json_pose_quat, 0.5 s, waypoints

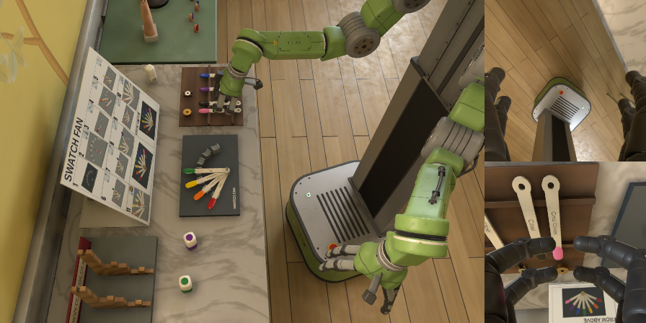R 488 -256 860, 33 -7 -94, 29 96 3, 16, tips 18 -16 130, 18 16 131, -18 16 131, -18 -16 131. L 386 397 1014, 16 -2 -99, 61 -79 12, 126, tips 18 74 147, 18 -74 147, -18 -74 147, -18 74 147. Base. Camera 704 535 1898, -18 -48 -86, -95 32 2
{"right": {"position": [0.488, -0.256, 0.860], "rotation": [0.173, 0.147, 0.974, -0.010], "gripper": 0.016, "thumb": [0.018, -0.016, 0.130], "index": [0.018, 0.016, 0.131], "middle": [-0.018, 0.016, 0.131], "ring": [-0.018, -0.016, 0.131]}, "left": {"position": [0.386, 0.397, 1.014], "rotation": [0.036, 0.942, 0.325, 0.074], "gripper": 0.126, "thumb": [0.018, 0.074, 0.147], "index": [0.018, -0.074, 0.147], "middle": [-0.018, -0.074, 0.147], "ring": [-0.018, 0.074, 0.147]}, "base": [0.000, 0.000, 0.000]}

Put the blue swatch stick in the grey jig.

{"right": {"position": [0.423, -0.405, 0.843], "rotation": [0.111, 0.147, 0.983, -0.018]}, "left": {"position": [0.386, 0.397, 1.015]}}
